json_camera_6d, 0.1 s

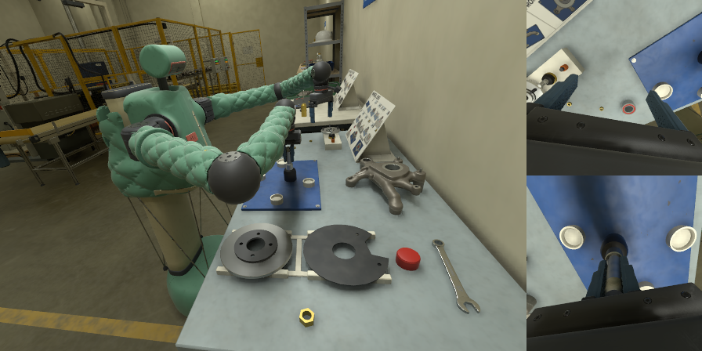R 111 -72 1027, 12 88 45, -97 1 25, 20. L 287 -286 1171, 12 88 46, -82 35 -46, 110. Base. Camera 535, -12 -88 -45
{"right": {"position": [0.111, -0.072, 1.027], "rotation": [-0.217, 0.470, -0.856, -0.969, 0.005, 0.248], "gripper": 0.020}, "left": {"position": [0.287, -0.286, 1.171], "rotation": [0.561, 0.317, -0.764, -0.819, 0.348, -0.457], "gripper": 0.110}, "base": [0.000, 0.000, 0.000]}

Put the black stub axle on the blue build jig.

{"right": {"position": [0.110, -0.072, 1.026], "rotation": [-0.191, 0.469, -0.862, -0.974, 0.017, 0.225], "gripper": 0.000}, "left": {"position": [0.287, -0.286, 1.171], "rotation": [0.562, 0.317, -0.764, -0.819, 0.348, -0.457], "gripper": 0.110}, "base": [0.000, 0.000, 0.000]}
